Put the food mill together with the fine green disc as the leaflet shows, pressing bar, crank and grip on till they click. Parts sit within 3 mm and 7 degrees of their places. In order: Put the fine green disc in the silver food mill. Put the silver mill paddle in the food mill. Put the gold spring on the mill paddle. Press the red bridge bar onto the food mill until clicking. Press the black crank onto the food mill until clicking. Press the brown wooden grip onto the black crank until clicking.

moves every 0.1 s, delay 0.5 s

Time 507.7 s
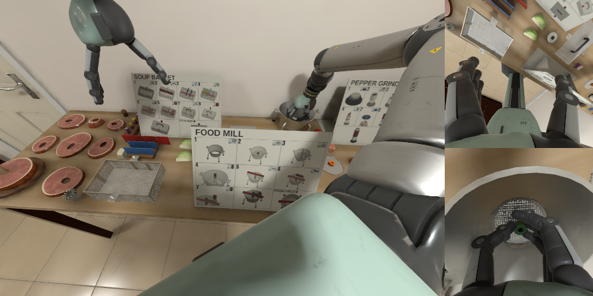C550 R592625398489599502404489524014t500486643i523497641m500518648r477513647e599520324 L447543334500600500590500544126t500576645i523426647m500426647r477426647e436482258

Rt500481503i500521505m500507500
R501501498t500481502i500516503r500506500
Rt500482502m500501500
Rt500485502i500505501
R501501498t500487502
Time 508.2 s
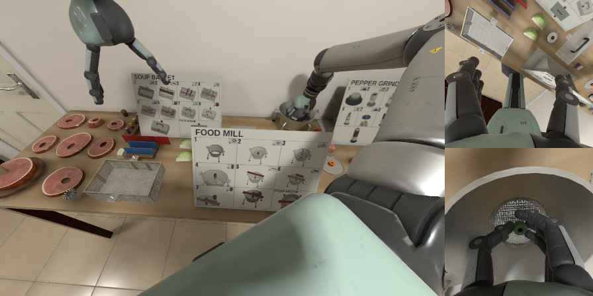C550 R592625398489599502404489524020t500483642i523505642m500521647r477518646e599520324 L447543334500600500590500544126t500576645i523426647m500426647r477426647e436482258

R501498498
R501494497t500492502
R500489497t500496501
R500480498t500506500
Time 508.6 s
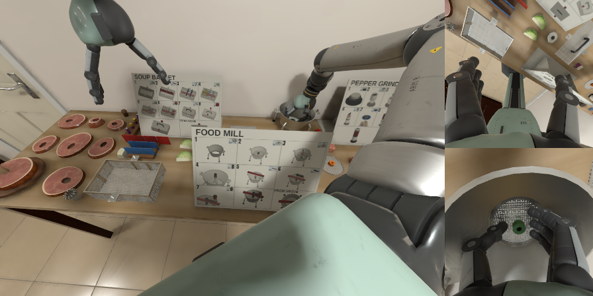C550 R592624398489599502403489524039t500470644i523524646m500526647r477526646e599520325 L448543334500600500590500544126t500576645i523426647m500426647r477426647e437482258

R499472498t500511499
R499466498t500511499
R499463498t500508499
R500462498
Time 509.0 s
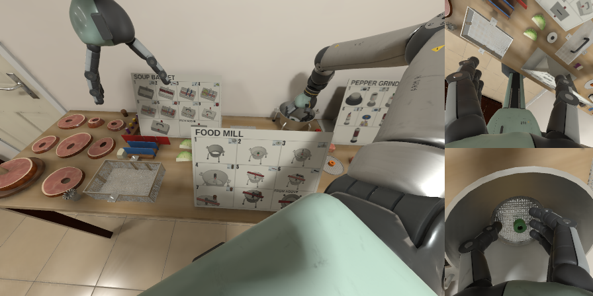C550 R592623398489599502404489524048t500460646i523525647m500526647r477526646e598519324 L447543334500600500590500544126t500576645i523426647m500426647r477426647e436482258

R500465498
R500471498
R500476498
R499483498
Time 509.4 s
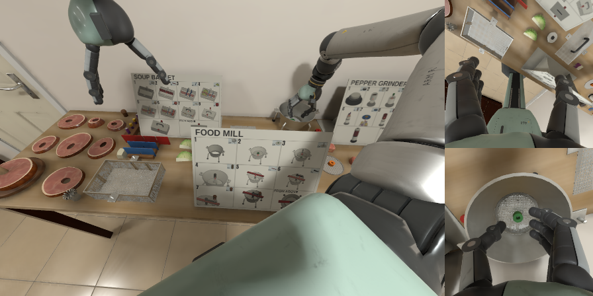C550 R592611398489599502404489524040t500469645i523525647m500526647r477526646e598514322 L447543333500600500590500544126t500576645i523426647m500426647r477426647e436481258

R499489499
R499494499
hold
hold
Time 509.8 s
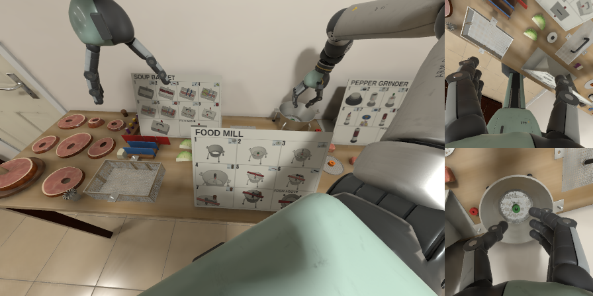C550 R592597398489599502404489524037t500472645i523525647m500526647r477526646e595507319 L447543334500600500590500544126t500576645i523426647m500426647r477426647e436482258

hold
hold
hold
hold
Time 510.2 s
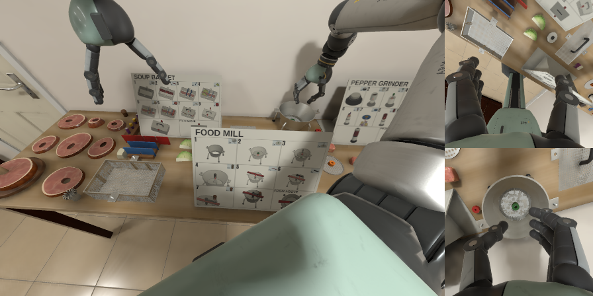C550 R592594398489599502404489524037t500472645i523525647m500526647r477526646e594505318 L447543334500600500590500544126t500576645i523426647m500426647r477426647e436482258

R500499497
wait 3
Rt500498501i500505501m500502501r500504502
Rt500487504i500517503m500514503r500519504
Rt500473505i500550498m500531504r500546500
Rt500462501i500563488m500538500r500559489
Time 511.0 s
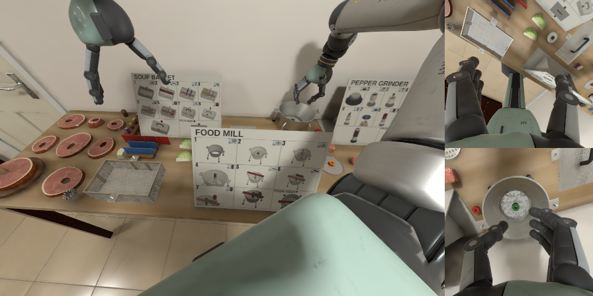C550 R592594397489599502404489524037t500472645i523525647m500526647r477526646e594505318 L447543334500600500590500544126t500576645i523426647m500426647r477426647e436482258

Rt500465497i500551484m500534496r500550484
Rr500529486
Rt500486496i500513491r500513491
Rt500492497i500510492r500510492
Rt500495499m500501500r500507494
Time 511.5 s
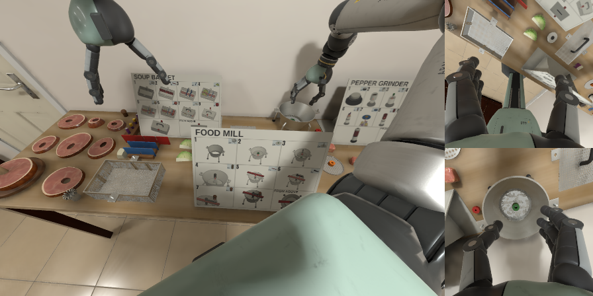C550 R592594397489599502404489524074t500456649i523558650m500547651r477557650e594505318 L447543334500600500590500544126t500576645i523426647m500426647r477426647e436482258

hold
R502499496t500504500i500501499m500496500
R509499490500502500500t500509500m500492500
R518500482500504499500t500511500m500490500
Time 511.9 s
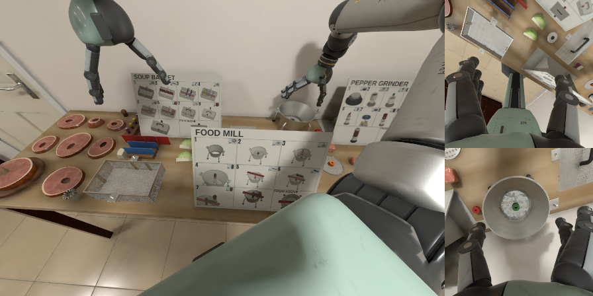C550 R592594397489599502404489524126t500428646i523598633m500573646r477596634e594505318 L447543334500600500590500544126t500576645i523426647m500426647r477426647e436482258

R527500474499505499500t500510499m500490500
R534501468499507499500t500508499m500489500
R538501465499508499500t500507500m500489500e524501475
R539502463499509499500t500506500m500489500
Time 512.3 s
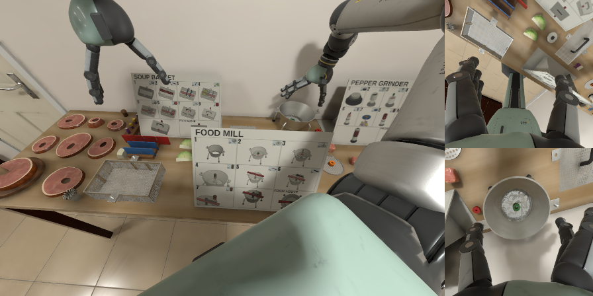C550 R593594397489599502404489524126t500427646i523602629m500571647r477602629e594505318 L447543334500600500590500544126t500576645i523426647m500426647r477426647e436482258

R539501463499509499500t500506500m500489500
R539501462499509499500t500507500m500489500
R539501462498510498500t500508500m500488500
R538501463498510498500t500508500m500488500e511498476
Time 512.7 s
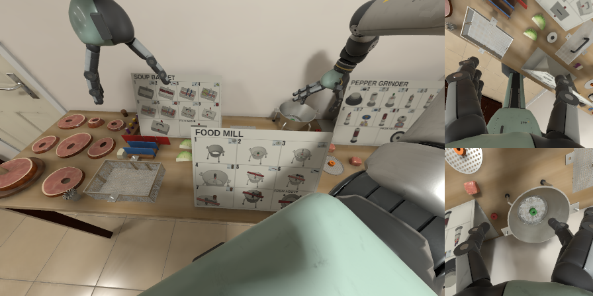C550 R605595386491600502406490533101t500439645i523602629m500558647r477602629e603505310 L447543334500600500590500544126t500576645i523426647m500426647r477426647e436481258

R538501463499510498500t500509500m500488500
R538501462499510498500t500509500m500488500
R539500462499510498500t500509500m500488500
R539500463499509498500t500509500m500489500
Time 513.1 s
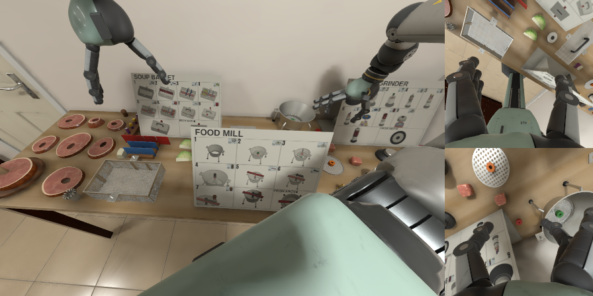C550 R622596370492600502411491546082t500445645i523602629m500544647r477602629e614506296 L447543334500600500590500544126t500576645i523426647m500426647r477426647e436482258

R540500464499509498500t500509500m500495500
R540501463499510498500t500510500m500496500
R540501463499510498500t500511500
R539501464499509498500t500512499
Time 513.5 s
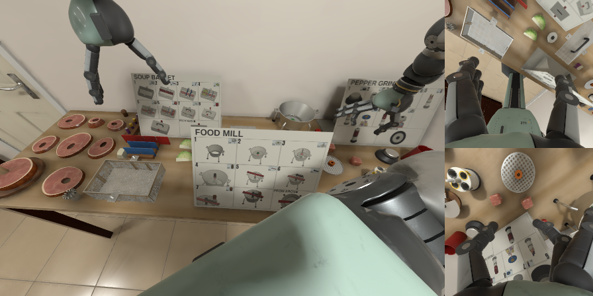C550 R639597355494600502419494559058t500454646i523602629m500530647r477602629e619506284 L447543334500600500590500544126t500576645i523426647m500426647r477426647e436482258

R540502463499509498500t500506499m500498499
R536504466499508499500t500507498i500498502m500488496r500498502
R532506470499506499500t500502500i500501500m500499500r500501500
R527508475499505498500t500504500m500503501
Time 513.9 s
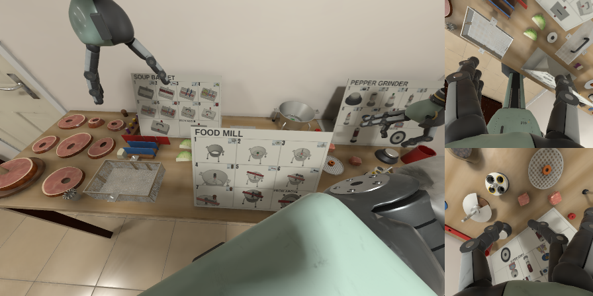C550 R657597339497600501428497570040t500465646i523602629m500522647r477602629e622505274 L447543334500600500590500544126t500576645i523426647m500426647r477426647e436482258

R520511480500504498500t500507499i500499501m500495499r500499501
R512512487t500514496i500496504m500480492r500496504
R505511494t500501501i500501499m500503501r500501499
R501507498m500510503
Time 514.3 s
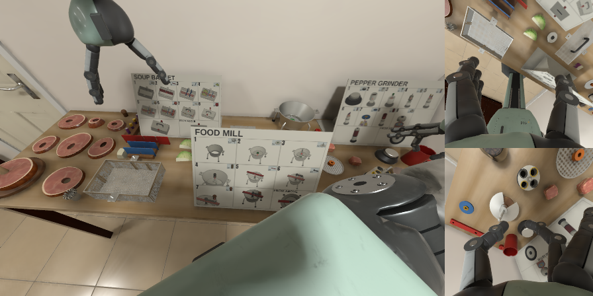C550 R673599325498600500438499578025t500474644i523602630m500516645r477602630e623507270 L447543334500600500590500544126t500576645i523426647m500426647r477426647e436482259

Rt500495502
R499500499500500500500
hold
hold
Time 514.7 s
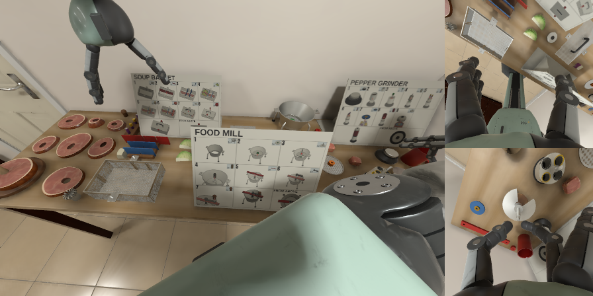C550 R681604318500600500441500581007t500482643i523600631m500507642r477600631e625510268 L447543334500600500590500544126t500576645i523426647m500426647r477426647e436482259

R501503500
R501508501
R501513501
R502515500
R501514499
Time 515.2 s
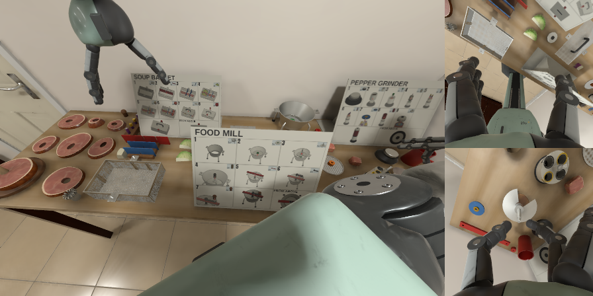C550 R681606318500600500441500581025t500478645i523603629m500520647r477603629e626511268 L447543334500600500590500544126t500576645i523426647m500426647r477426647e436482259

R500511499
R499508499
R499505499
hold
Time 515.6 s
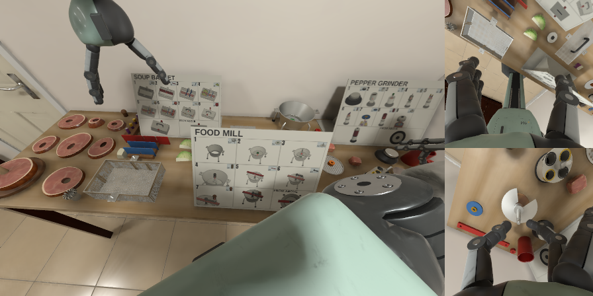C550 R682609319500600500441500581025t500478645i523603629m500521647r477603629e627513269 L447543334500600500590500544126t500576645i523426647m500426647r477426647e436482259

hold
hold
Rt500504500m500496500
Rt500505500m500495500
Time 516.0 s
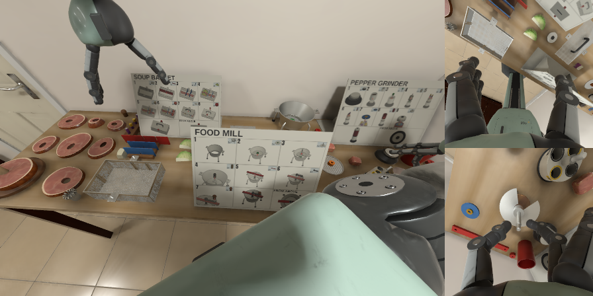C550 R682615319500600500441500581025t500478645i523603629m500521647r477603629e628516269 L447543334500600500590500544126t500576645i523426647m500426647r477426647e436482259

Rt500505500m500495500
Rt500505500m500495500
Rt500505500m500495500
Rt500505500m500495500
Rt500505500m500495500
Rt500505500m500495500
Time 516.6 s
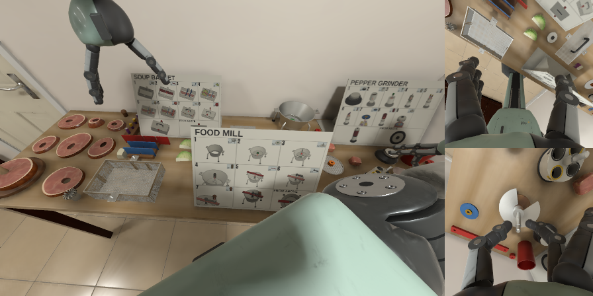C550 R682616319500600500441500581020t500480645i523603629m500518647r477603629e629516269 L447543334500600500590500544126t500576645i523426647m500426647r477426647e436482259

Rt500504498i500499500m500493497r500499501
Rt500514493i500496503m500478488r500496503
Rt500523487i500494505m500465477r500494505
Rt500526485i500494505m500462474r500494505
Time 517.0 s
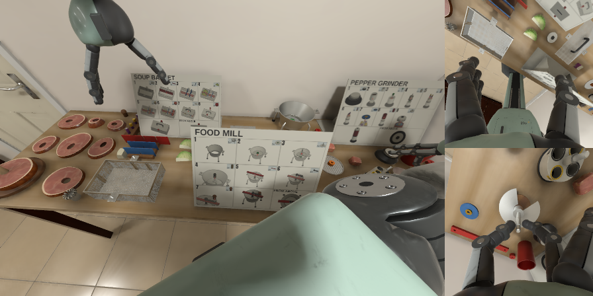C550 R682616319500600500441500581009t500485645i523603629m500512647r477603629e629516269 L447543334500600500590500544126t500576645i523426647m500426647r477426647e436482259

Rt500526485i500494505r500494505
Ri500494505r500494505
R499496498i500493504r500493505
R499493498i500493504r500493505
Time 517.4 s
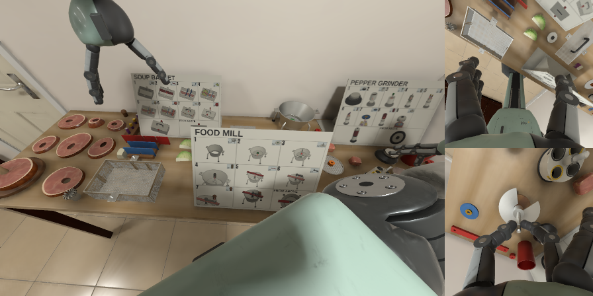C550 R682616319500600500441500581004t500488645i523600631m500509646r477600631e629516269 L447543334500600500590500544126t500576645i523426647m500426647r477426647e436482259

R500490498i500493504r500496503
R499488499i500493504r500497502
R499485499i500493504r500499500
R499481499i500493504
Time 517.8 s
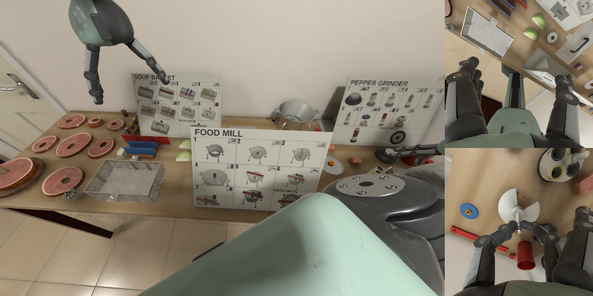C550 R682616319500600500441500581002t500489644i523593637m500509646r477594637e629516269 L447543334500600500590500544126t500576645i523426647m500426647r477426647e436482259

R500480499t500525486i500494503r500499501
R499484498r500495502
R499490499r500496502
Rr500501499
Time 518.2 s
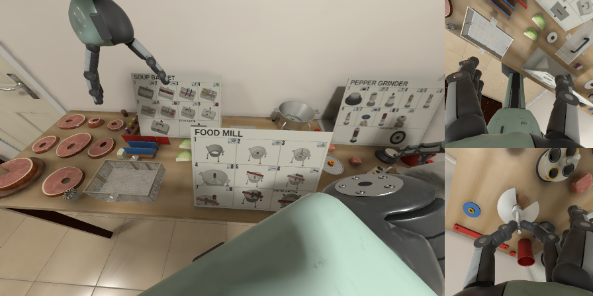C550 R682612319500600500441500581002t500489644i523584642m500509646r477588641e628515269 L447543334500600500590500544126t500576645i523426647m500426647r477426647e436482259

hold
hold
R499490498500496500500
R499479498500492500500
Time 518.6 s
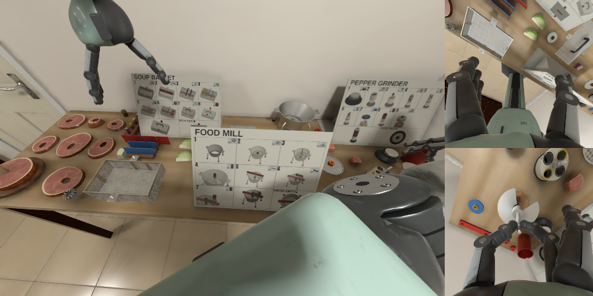C550 R682605319500600500441500581002t500489644i523578645m500509646r477585642e626511269 L447543334500600500590500544126t500576645i523426647m500426647r477426647e436482259

R499467498500487500500
R499459498500483501500
R497454501500480500500
R492455505500479500500
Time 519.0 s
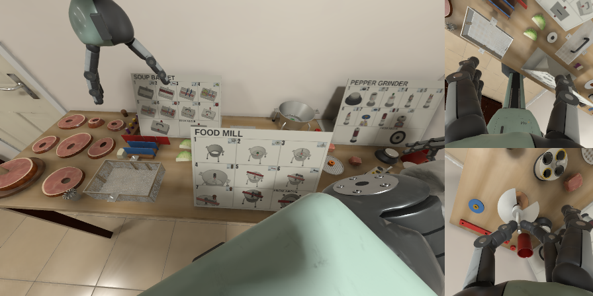C550 R682604319500600500441500580002t500489644i523578645m500509646r477584643e626511270 L447543334500600500590500544126t500576645i523426647m500426647r477426647e436482259

R486459510500479501500
R480466515500479501500
R475475520500478500500
R472484523500478500500
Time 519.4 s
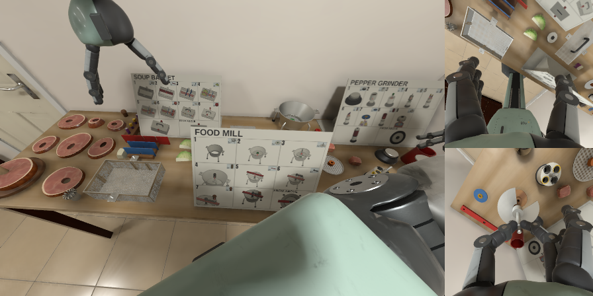C550 R682590319499600500425500566002t500489644i523578645m500509646r477584643e621504272 L447543334500600500590500544126t500576645i523426647m500426647r477426647e436482259

R470493525500479501500
R471500524500480501500
R470503525500479501500
R471502525500479501500
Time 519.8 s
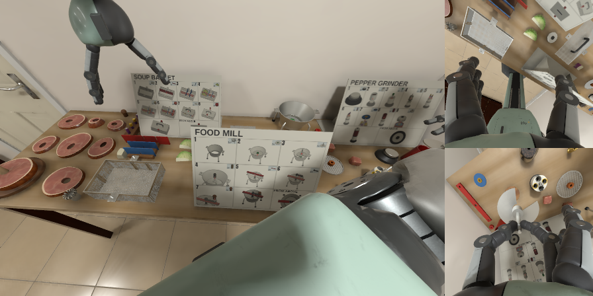C550 R675574325499600499408500539002t500489644i523578645m500509646r477584643e613494277 L447543334500600500590500544126t500576645i523426647m500426647r477426647e436482259

R471502524500479501500
R470502524500479501500
R470502523500479501500
R471502523501479501500
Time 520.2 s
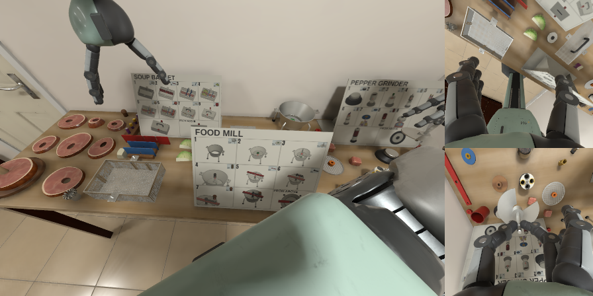C550 R663572336499600498400499508002t500489644i523578645m500509646r477584643e607489280 L447543334500600500590500544126t500576645i523426647m500426647r477426647e436482258

R471503524501479501500e498505513
R472502525501479501500e501509516
R471503525501479501500
R470502525500479501500e493504519
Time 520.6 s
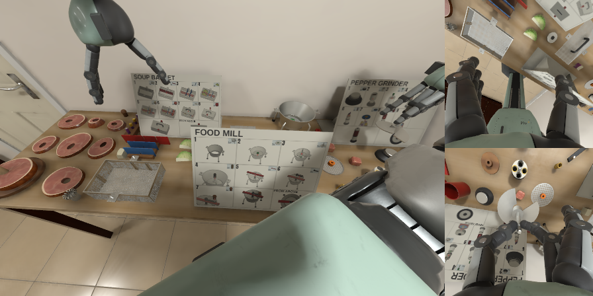C550 R651574347498600497403498476002t500489644i523578645m500509646r477584643e602487285 L447543334500600500590500544126t500576645i523426647m500426647r477426647e436482258

R469502525500479501500e494506521
R469502526501479501500
R470502525501479502500
R470501525501479502500
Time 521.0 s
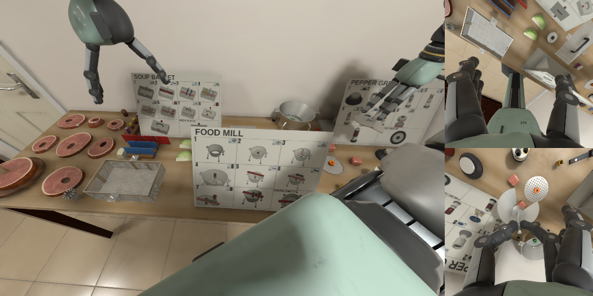C550 R638575359498600497415497447002t500489644i523578645m500509646r477584643e600488290 L447543334500600500590500544126t500576645i523426647m500426647r477426647e436482258

R469502526501479501500
R468503527500479501500
R467503528501479501500
R465503528501479501500
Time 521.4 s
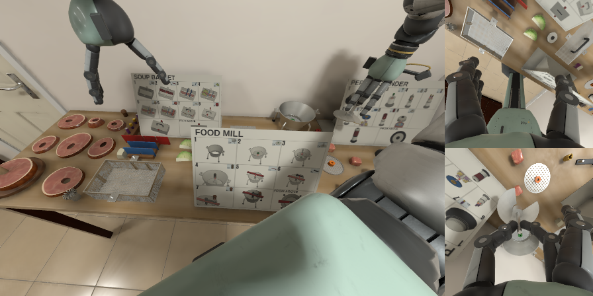C550 R626577370498600497436496423002t500489644i523578645m500509646r477584643e597489298 L447543334500600500590500544126t500576645i523426647m500426647r477426647e436482258

R466502527501480501500
R468502526501482502500
R473502522501488501500
R479501517501494501500
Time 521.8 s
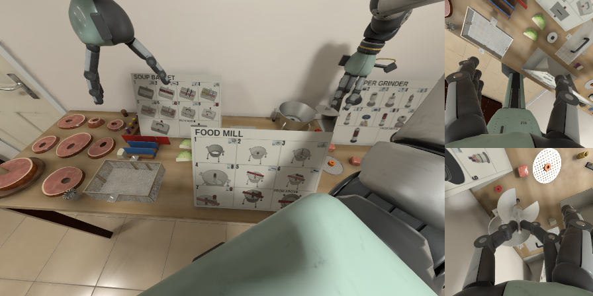C550 R612579383497600495464495407002t500489644i523578645m500509646r477584643e589490307 L447543334500600500590500544126t500576645i523426647m500426647r477426647e436482258

R485500511501497500500
R490500506
R495499502
R498498499
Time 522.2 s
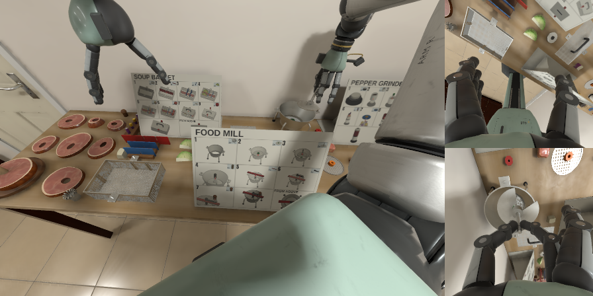C550 R599581395497600495492495400002t500489644i523578645m500509646r477584643e580493316 L447543334500600500590500544126t500576645i523426647m500426647r477426647e436481258

hold
hold
R500503498500500501500
R500510499
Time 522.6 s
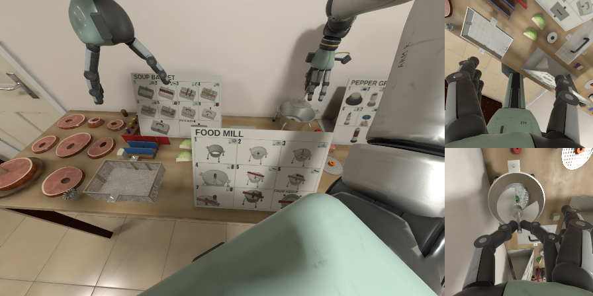C550 R593582400497600495496495400002t500489644i523578645m500509646r477584643e576496321 L447543333500600500590500544126t500576645i523426647m500426647r477426647e436481258

R501517499500500501500
R501521499499500501500
R500523498
R499524498500500501500
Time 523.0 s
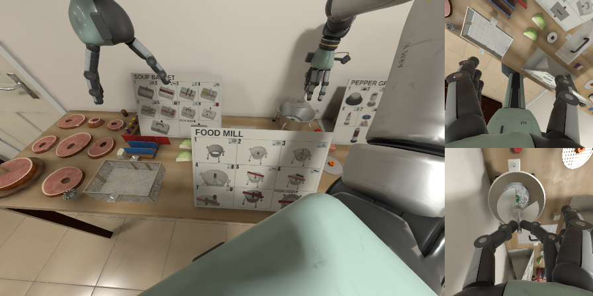C550 R593582400497600496495495400002t500489644i523578645m500509646r477584643e576496321 L447543333500600500590500544126t500576645i523426647m500426647r477426647e436481258

R499522498
R500519498
R500514498
R499510498
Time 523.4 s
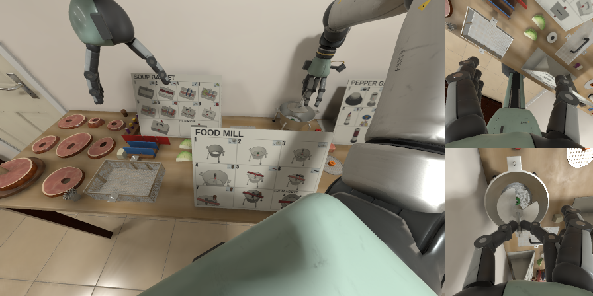C550 R593590400495600494495494400002t500489644i523578645m500509646r477584643e578499323 L447543334500600500590500544126t500576645i523426647m500426647r477426647e436481258

R499507498
R499506498
R499506498
R499506498
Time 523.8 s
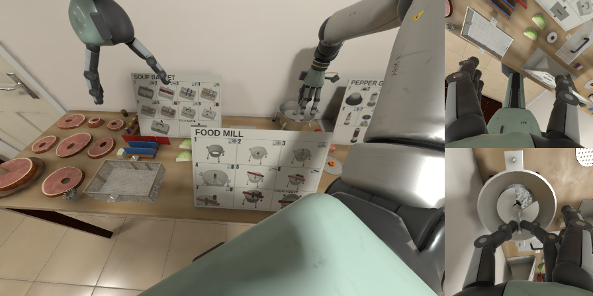C550 R593600400494600494496494400002t500489644i523578645m500509646r477584643e581503325 L447543333500600500590500544126t500576645i523426647m500426647r477426647e436481258

R500505499
R500503499
hold
hold
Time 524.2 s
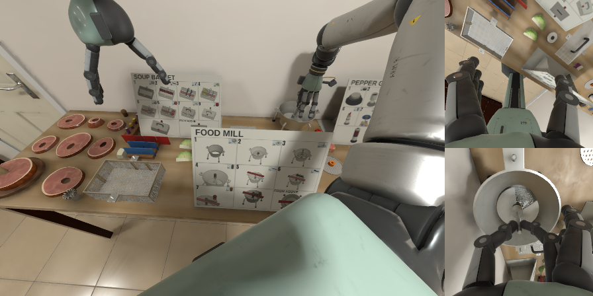C550 R593604400494600494496494400002t500489644i523578645m500509646r477584643e582505326 L447543333500600500590500544126t500576645i523426647m500426647r477426647e436481258

Rt500513494m500479489r500502499
Rt500501500m500499500r500501500
Rt500499500m500501500
hold
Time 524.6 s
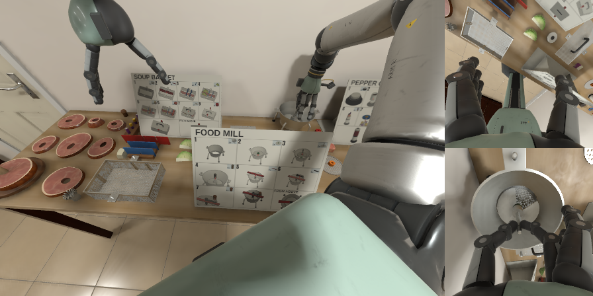C550 R593606400494600494496494400002t500490644i523578645m500509646r477584643e582506326 L447543334500600500590500544126t500576645i523426647m500426647r477426647e436481258

Rt500499499r500499500
R499500498t500499500i500502499m500500499r500501500
Rt500495500i500506497m500505500r500503498
Rt500489500i500514492m500510500r500511493
Rt500489500i500516490m500510500r500512492
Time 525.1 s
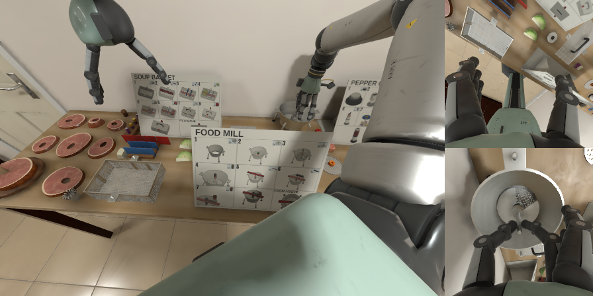C550 R593606401494600495496494400006t500488644i523578645m500512647r477585643e582506327 L447543334500600500590500544126t500576645i523426647m500426647r477426647e436482258

Rt500494500i500516490m500506500r500510493
Rt500498501i500512491r500506495
Ri500507494m500500501r500504496
R500497498i500503497r500505495
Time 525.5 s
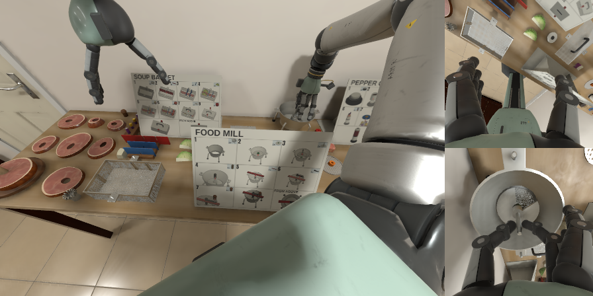C550 R593607400494600494496494400011t500485644i523581644m500514646r477586642e582507326 L447543334500600500590500544126t500576645i523426647m500426647r477426647e436482258

R500495498i500502498r500505496
R500490498
R500485499
R500480499i500502498
